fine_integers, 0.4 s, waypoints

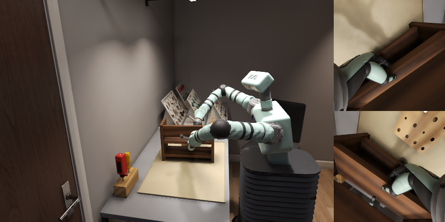R 537 -82 150, 24 97 -1, 0 -1 -100, 11, tips 13 29 103, 17 53 106, 4 53 106. L 534 21 148, 28 -96 -1, 1 -1 100, 11, tips 13 -29 104, 18 -52 105, 2 -53 106. Base. Camera 362 1444 821, 20 -93 -31, -98 -20 -4
53679,-8224,14966,-15701,1935,-1903,1083,1345,2949,10326,1748,5278,10564,377,5307,10558,53403,2057,14824,15655,2288,2180,1073,1282,-2930,10352,1759,-5249,10542,158,-5277,10560,0,0,0

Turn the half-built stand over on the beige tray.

53123,-8198,18921,-15641,1898,-1934,0,2130,7348,6826,1606,1483,8128,452,3073,9383,52850,2091,18932,15600,2246,2203,0,2047,-7372,6740,1560,-1423,7974,449,-3056,9300,-8,0,0
